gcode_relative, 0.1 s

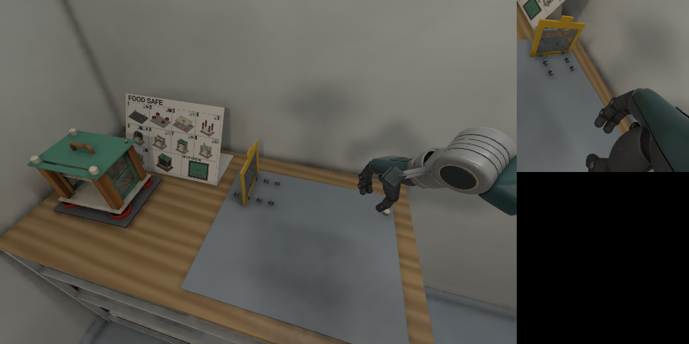R 470 -281 299, -1 0 -100, 98 20 -1, 35, tips 15 22 124, 24 72 125, 6 72 125, -10 40 66, -21 39 60. Base. Head -3 44. Camera 134 -11 721, 71 -3 -70, -5 -100 0

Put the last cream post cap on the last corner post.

G91 G1 X0.0 Y0.0 Z0.0 A0.0 B0.0 C0.0 S34.9
M100 (base) -2.1 -9.1 0.1
